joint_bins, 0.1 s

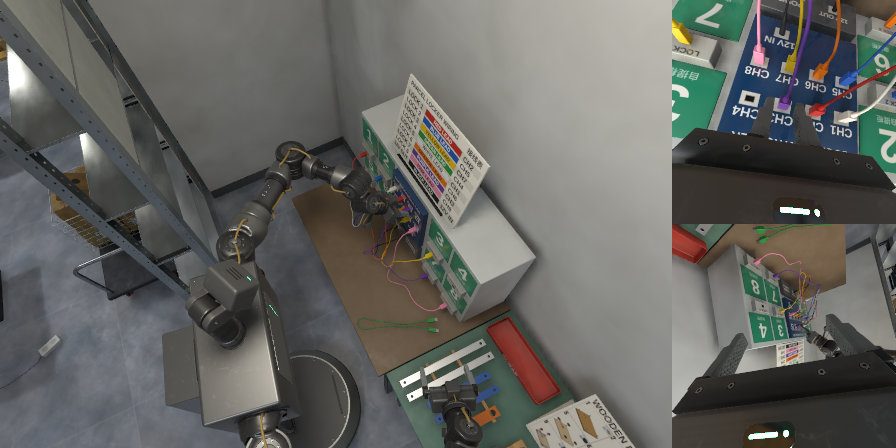R joints 79 56 -81 109 -40 16 70, 540 -171 399, 18 80 -57, -98 22 0, 110. L joints 77 59 -82 108 -60 -42 136, 621 400 333, 67 11 -73, -17 99 -1, 28. Torso joints 922. Base. Camera 308 -339 1643, 5 50 -86, 96 -26 -10

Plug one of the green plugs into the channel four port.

128 128 128 128 128 128 128 255 129 130 129 136 125 127 132 65 128 128 128 128
